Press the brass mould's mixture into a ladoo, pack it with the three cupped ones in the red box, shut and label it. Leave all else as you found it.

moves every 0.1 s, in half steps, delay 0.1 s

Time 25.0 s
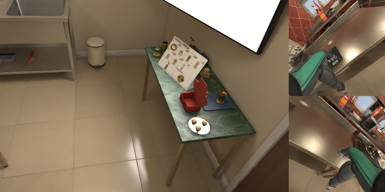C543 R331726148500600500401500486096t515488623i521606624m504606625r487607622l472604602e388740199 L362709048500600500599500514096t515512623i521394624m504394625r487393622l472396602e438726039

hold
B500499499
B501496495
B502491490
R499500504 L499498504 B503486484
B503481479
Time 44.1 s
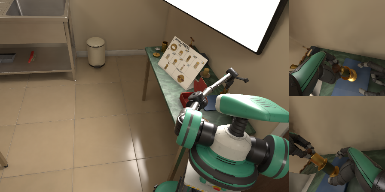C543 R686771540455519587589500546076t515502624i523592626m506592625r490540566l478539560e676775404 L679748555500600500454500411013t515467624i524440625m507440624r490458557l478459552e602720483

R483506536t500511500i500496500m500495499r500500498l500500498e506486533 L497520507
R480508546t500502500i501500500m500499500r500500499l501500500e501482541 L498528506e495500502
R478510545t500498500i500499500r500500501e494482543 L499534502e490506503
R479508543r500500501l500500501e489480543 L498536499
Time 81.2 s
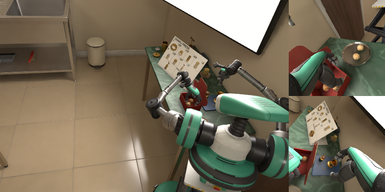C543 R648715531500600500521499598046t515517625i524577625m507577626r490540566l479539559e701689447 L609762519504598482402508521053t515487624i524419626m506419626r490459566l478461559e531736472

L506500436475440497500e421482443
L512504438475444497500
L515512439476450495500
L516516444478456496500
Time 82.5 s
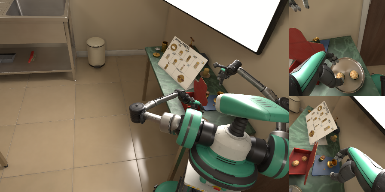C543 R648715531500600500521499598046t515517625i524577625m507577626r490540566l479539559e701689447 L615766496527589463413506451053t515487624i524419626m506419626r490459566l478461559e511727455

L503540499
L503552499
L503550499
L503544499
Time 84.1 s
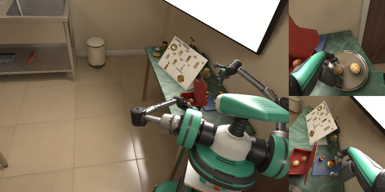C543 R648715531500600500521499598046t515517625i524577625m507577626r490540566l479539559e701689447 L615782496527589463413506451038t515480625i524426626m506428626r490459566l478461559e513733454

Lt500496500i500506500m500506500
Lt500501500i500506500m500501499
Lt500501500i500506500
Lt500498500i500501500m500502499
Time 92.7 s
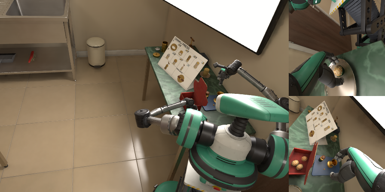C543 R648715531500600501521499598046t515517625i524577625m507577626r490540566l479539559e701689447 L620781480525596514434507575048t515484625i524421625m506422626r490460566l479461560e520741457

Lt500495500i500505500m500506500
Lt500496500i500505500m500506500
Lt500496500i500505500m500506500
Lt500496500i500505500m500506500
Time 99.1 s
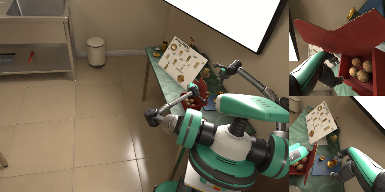C543 R648715531500600500521499598046t515517625i524577625m507577626r490540566l479539559e701689447 L608764548474588540441518422043t515483624i524425625m506424625r490459562l479462557e536747467

R499496497 L501498498r500500502
R497484497e491514505 L501486496r500500502l500500501e504494495
R495464496e483518506 L501466496r500500502e511486487
R497448497e473510502 L499450497501500498500l500499501e518476481
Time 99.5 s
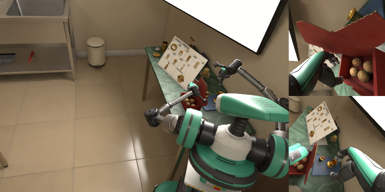C543 R647711530500600500521499598046t515517625i524577625m507577626r490540566l479539559e700691448 L608760547474588541441519422043t515482624i524425625m506424625r490459564l479462558e537746466

R499444497e468500500 L499444497r500501501e519472479
R501450498e468496498 L499448497r500501501l500499501e520468482
R500458500e469494496 L500458500e519468484
R501472503e470496495 L500470500499500502500e518472481
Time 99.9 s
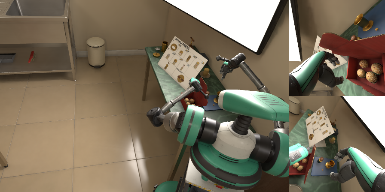C543 R647701530500600501521499598046t515517625i524577625m507577626r490540566l479539559e695690448 L608750547475588541441519422043t515482624i524425625m506424625r490460566l479461559e540741463

R500488504e472508495 L500488500e516482481
R501500503e481514499 L500498500e511496487
Re491512501
L502502501
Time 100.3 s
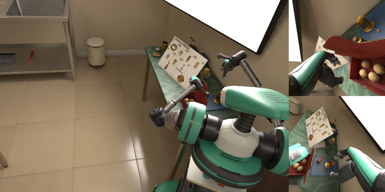C543 R647699530500600500521500598046t515517625i524577625m507577626r490540566l479539559e689691447 L608748547474588540441518422043t515482624i524425625m506424625r490460566l479461560e543737460

R499496502500500500500
Rt500501500i500499500m500499500
R500476496501500503500t500506500i500495500m500494500e504482500 L496478499497500497500t500495500i499504500m500505500
R500442494503502508500e509458499 L493448497493498491500
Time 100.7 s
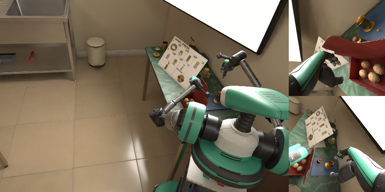C543 R647699531500600500521500598044t515517625i524577625m507576626r490540566l479539559e689691447 L608748547474588540441518422043t515482624i524425625m506424625r490460566l479461560e543738460

R504408491505506515500t500505500i500495500m500494500e512436496 L498420495483494483500i500504500
R505390487506508522500t500503499i500498500m500498499e514428493 L508410490474492474500t500497500i500501500
R508382484508510529500t500507498i499496499m500496498r500500498l500501499e520430487 L523408490472488472500t500493499i500503500m500503499r500499498l500500498
R510382480510510534500t500502500i500499500m500499500r501500500l500500501e523440485 L537416493474486474500t500499500i500500501m500501500r500500501l500501500
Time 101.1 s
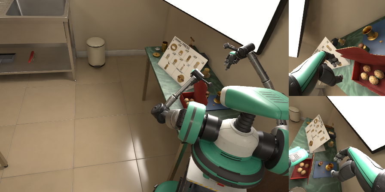C543 R648677528485599505527499596030t516525624i524571625m507569625r490540566l479539559e692676445 L610730545488596524448515416031t515476624i524429625m506430625r490460565l479461559e549732467

R512392481510510534500t500504500i500497500m500497500r500500499l500500499e524448484 L542424497478482479500t500496500i500503500m500503500r500500499l500500499
R509402482510510530500t500504500r500500497l501500497e517456483 L540430501483482483500t500503501i500499500m501499501r500500501l500500501
R507416483508508524500t499498500i500499500m500501500r500500501l500500501 L536438501486482486500
R502426484505506519500i500501500r500500502l500500502 L529442498487486489500i500499500m500498500
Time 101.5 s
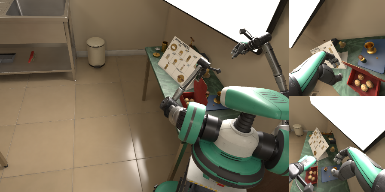C543 R649658525467593513533499594024t516529624i524568625m507567625r490540563l479539557e696669443 L618718545498599511460510409029t515475624i524430625m506431625r490460565l479461559e559728474

R501452487l500500502 L519462497490490492500t500501500
R500478496500500504500 L509480499
R500496500
hold
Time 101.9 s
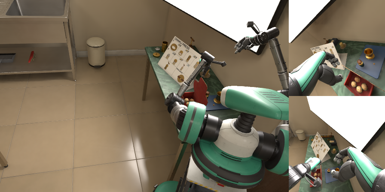C543 R649650524460591514535500594030t515525624i524569625m507569625r490540566l479539560e695665441 L621711544502600506466506406032t515477625i524430625m506430625r490460566l479461560e565722477

hold
hold
hold
R500498500
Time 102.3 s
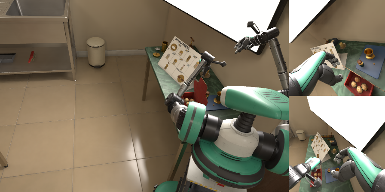C543 R649650524460591514535500594030t515525624i524569625m507569625r490540566l479539560e695665441 L621711544502600506465506406032t515477625i524430625m506430625r490460566l479461560e565722477

R500498500
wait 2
B500500499
B498503494
B494509486
B489516476
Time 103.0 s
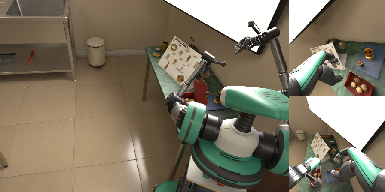C543 R650650523460591515536500593030t515525624i524569625m507569625r490540566l479539560e695665441 L623711544502600506464506407032t515477625i524430625m506430625r490460566l479461560e565722477

B486522466
B483528457
B480533450
B477537443
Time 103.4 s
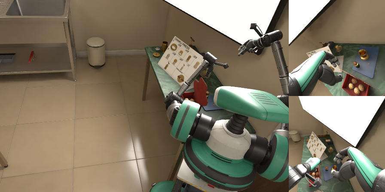C543 R653649515463591520547500588030t515525624i524569625m507569625r490540566l479539560e687665427 L629711539503600506453506412032t515477625i524430625m506430625r490460566l479461560e564722480

B475540437
B473543432
R496498499 B472546430
B472547428
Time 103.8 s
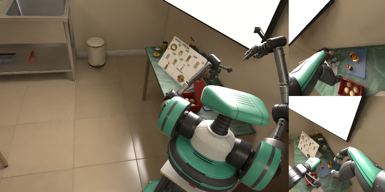C543 R657649501467591527563500578030t515525624i524569625m507569625r490540566l479539560e674665409 L638711530504600505437506423032t515477625i524430625m506430625r490460566l479461560e563722485

B472547428
B473545430
B474543433
B475540437
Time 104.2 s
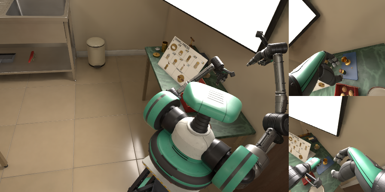C543 R658649489473591532576500565030t515525624i524569625m507569625r490540566l479539560e661665397 L644711521505600504424507435032t515477625i524430625m506430625r490460566l479461560e563722489

B477537443
B480532451
B483527459
B486521467
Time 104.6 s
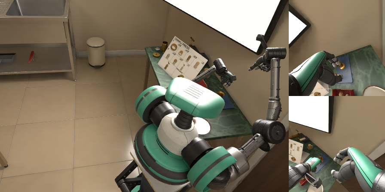C543 R657649477478591536586500551030t515525624i524569625m507569625r490540566l479539560e642665385 L648711511506600503414507449032t515477625i524430625m506430625r490460566l479461560e563722494

B490515476
B495508487
B498504495
B499505498
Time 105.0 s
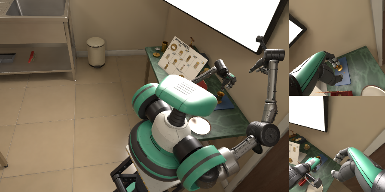C543 R657649474480591537588500547030t515525624i524569625m507569625r490540566l479539560e637665382 L650711508506600503412507453032t515477625i524430625m506430625r490460566l479461560e564722495

B498512496
B497519494
B496526491
B495532489
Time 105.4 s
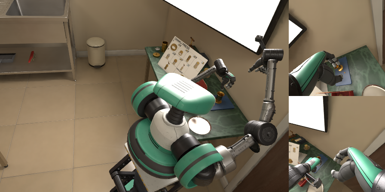C543 R655649476480591538589500546030t515525624i524569625m507569625r490540566l479539560e634665385 L648711510506600503411506454032t515477625i524430625m506430625r490460566l479461560e562722498

B494538487
B493543485
B493548483
B493552482
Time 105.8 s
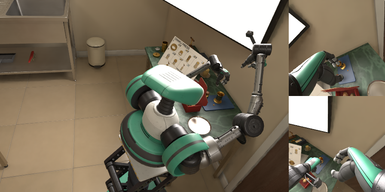C543 R648649485482591538591500542030t515525624i524569625m507569625r490540566l479539560e624665394 L643711519506600503410506458032t515477625i524430625m506430625r490460566l479461560e556722510

B492555481
B491557480
B491558479
B491559479
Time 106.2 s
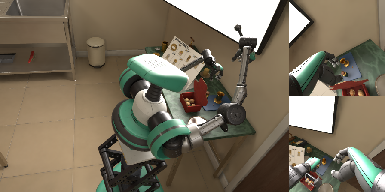C543 R639649498484591539593500537030t515525624i524569625m507569625r490540566l479539560e611665407 L636711532506600502407506463032t515477625i524430625m506430625r490460566l479461560e549722527

B491559479
B492557480
B492555481
B492552482
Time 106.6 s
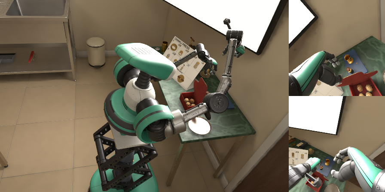C543 R629649513487591540595500531030t515525624i524569625m507569625r490540566l479539560e594665426 L628711548506600502405507469032t515477625i524430625m506430625r490460566l479461560e541722550

B493548482
B494544484
B494539486
B494533489
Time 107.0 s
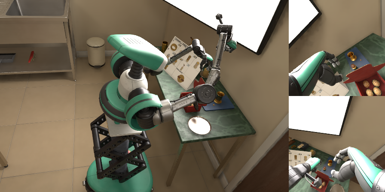C543 R624649523489591540596500527030t515525624i524569625m507569625r490540566l479539560e586664436 L625711557506600502404507473032t515477625i524430625m506430625r490460566l479461560e538722562

B495526491
B497519493
B498512495
B499506498
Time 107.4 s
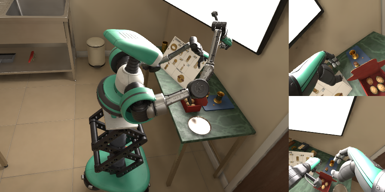C543 R621649529490591541597500524030t515525624i524569625m507569625r490540566l479539560e580665444 L622711564506600501403507476032t515477625i524430625m506430625r490460566l479461560e536722571

hold
hold
hold
hold
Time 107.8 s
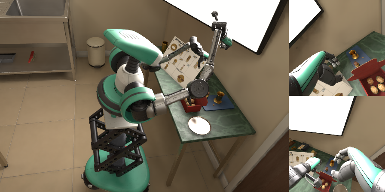C543 R621649529490591541597500524030t515525624i524569625m507569625r490540566l479539560e579665445 L623711564506600502403506476032t515477625i524430625m506430625r490460566l479461560e536722572

hold
L505510470497500503500
L512522438496502505500
L515528424
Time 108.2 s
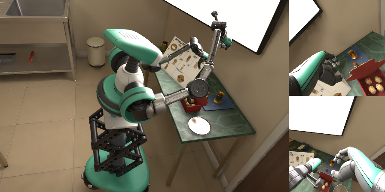C543 R621649529490591541597500524030t515525624i524569625m507569625r490540566l479539560e579665445 L624713558505600500403504476032t515477625i524430625m506430625r490460566l479461560e537723570

L513530428500502500500
L507534438501502496500
L502534451504502495500
L501522470
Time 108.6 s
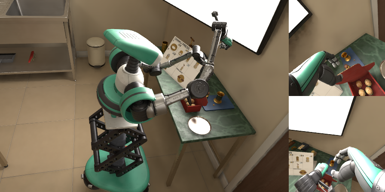C543 R621649529490591541597500524030t515525624i524569625m507569625r490540566l479539560e579664445 L626719546506600501403506478032t515477625i524430625m506429625r490460566l479461560e538725565

hold
hold
hold
L502528501
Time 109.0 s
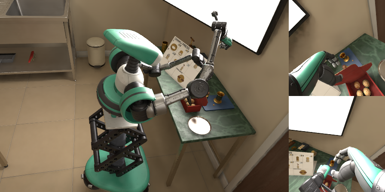C543 R621649529490591541597500524030t515525624i524569625m507569625r490540566l479539560e579664445 L626721543506600502403506478032t515477625i524430625m506429625r490460566l479461560e538727564

L504556500
L507574498
L508568501t500496500i500503500m500503500
L504544501500502500500t500494500i500505500m500505500
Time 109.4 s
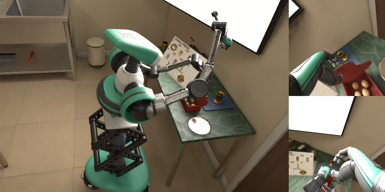C543 R621650529490591541597500524030t515525624i524569625m507569625r490540566l479539560e579665445 L627734543506600501403506478031t515476625i524431625m506430625r490460566l479461560e533733563

Li500505500
Lt500495500i500505500m500505500
L501498498t500495500i500505500m500505500
Li500505500m500505500
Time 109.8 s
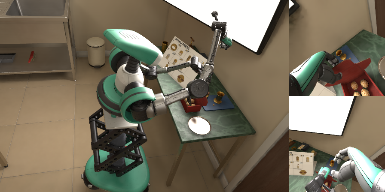C543 R621649529490591541597500524030t515525624i524569625m507569625r490540566l479539560e579664445 L627736543506600501402506479019t515470625i524436625m506436625r490460566l479461560e532733563

Lt500495500i500505500m500505500
Lt500495500i500505500m500505500
Lt500495500i500505500m500505500
Lt500495500i500506500m500505500
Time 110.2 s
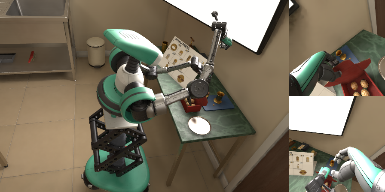C543 R621649529490591541597500524030t515525624i524569625m507569625r490540566l479539560e579665445 L628736543506600501402506479005t515463625i524443626m506443625r490460566l479461560e533733563

Lt500495500i500506500m500505500
Li500504500m500503500
Lt500491497i499504498m500503498r500500499l500500499
Lt501483493i498508496m500506496r500500497l501500497
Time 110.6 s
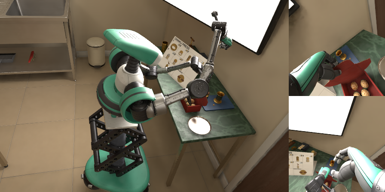C543 R621649529490591541597500524030t515525624i524569625m507569625r490540566l479539560e579665445 L628736543506600501402506479000t515461625i524447626m506446626r490460566l479461560e533733563

L497500501502500494500t502478490i497510495m499509495
L489502500506498468500m499509495r500500497l501499497
L482504497513498441500t502479491i497512495m499510495r500500497l501500497
L472508493517500425500r500500497l500500498
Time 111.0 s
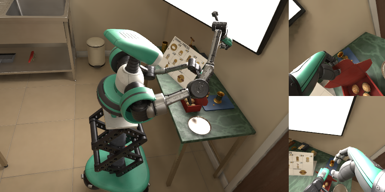C543 R621650529490591541597500524030t515525624i524569625m507569625r490540566l479539560e579665445 L627737543527596506406528479000t515458624i524447625m506447625r490460562l479460555e524740566

L470510495516500420500r500500497l500500498
L471514493516500422500
L473518492516502427500r500499497l500499498
L477520493513502439500
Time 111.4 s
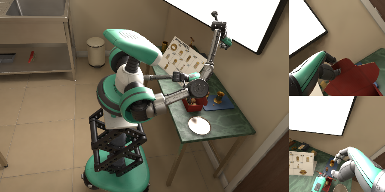C543 R621649529490591541597500524030t515525624i524569625m507569625r490540566l479539560e579665445 L623738543572567516435574485000t515458624i524447626m506446625r490459559l479460553e499752565

L483520493510502452500
L488518497510500459500r499499499l500499499
L493520497510500465500e462526416
L495524496507500471500e484508470
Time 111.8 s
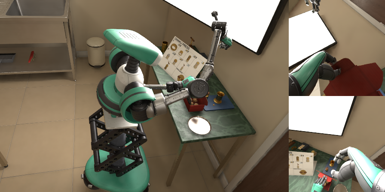C543 R621649529490591541597500524030t515525624i524569625m507569625r490540566l479539560e579664445 L621740542588544519458590490000t515458624i524447625m506446625r490458557l479459552e488758553

L500522496507500472500t503480492r500499499l500499499e506492533
L503522499507500472500e523482561
L510526502507500472500e533482554
L516526502506500474500e541486533
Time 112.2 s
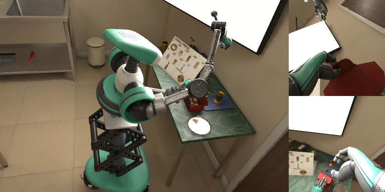C543 R621649529490591541597500524030t515525624i524569625m507569625r490540566l479539560e579665445 L620743542595524522477597495000t515457624i525447626m506446625r490458556l478458551e488757555

L521526502504502478500e543490517
L521524502504502484500
L518522503502500490500
L516520504500500494500
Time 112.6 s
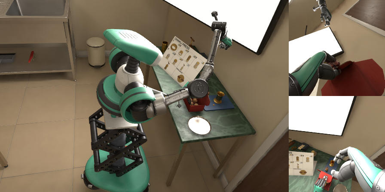C543 R621649529490591541597500524030t515525624i524569625m507569625r490540566l479539560e579665445 L624746542597508521492600498000t515458624i525447626m506446625r490457556l478458551e496755559

L516522504501500496500
L512520503
Lt502483493i496512495m500510495
Lt501493498i498505498m500505498
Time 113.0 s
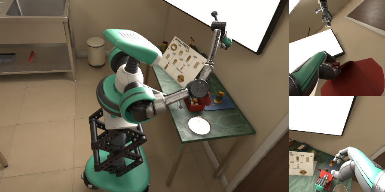C543 R621649529490591541597500524030t515525624i524569625m507569625r490540566l479539560e579665445 L626747543598503521497600499000t516458624i524446626m506445625r490457556l478458551e501754559

Lt500501500i500501500m500501500
Lt500502500i501500500m499500500
Lt500502500i500500499m499500499
Lt500502500i499500499m499500499
